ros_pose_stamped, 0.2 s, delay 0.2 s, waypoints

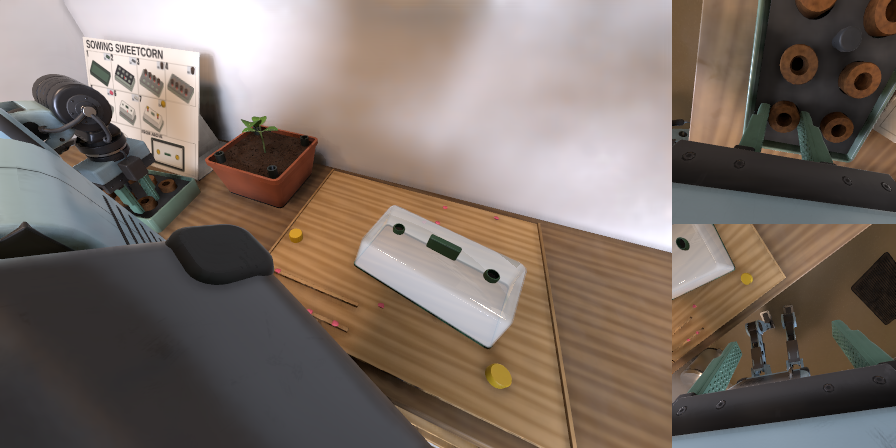R 339 -137 271, 0 0 -100, 0 -100 0, 110. L 170 635 51, -3 5 -100, 86 51 0, 35. Base. Head 46 48. Camera 193 56 412, 47 48 -74, 72 -70 0
right_pose: {position: {x: 0.3389, y: -0.1371, z: 0.2709}, orientation: {x: -1.000, y: 0.000, z: 0.000, w: 0.000}}
right_gripper: {position: 0.1100}
left_pose: {position: {x: 0.1696, y: 0.6345, z: 0.0513}, orientation: {x: -0.496, y: -0.868, z: -0.015, w: 0.026}}
left_gripper: {position: 0.0347}
base: {forward: 0.0000, left: 0.0000, turn_left: 0.000}
head: {pan: 0.798, tilt: 0.831}

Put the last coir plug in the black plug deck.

right_pose: {position: {x: 0.3390, y: -0.1366, z: 0.2710}, orientation: {x: -1.000, y: 0.000, z: 0.000, w: 0.000}}
left_pose: {position: {x: 0.1699, y: 0.6349, z: 0.0512}, orientation: {x: -0.496, y: -0.868, z: -0.014, w: 0.026}}
left_gripper: {position: 0.0497}
base: {forward: 0.0004, left: -0.0002, turn_left: 0.000}
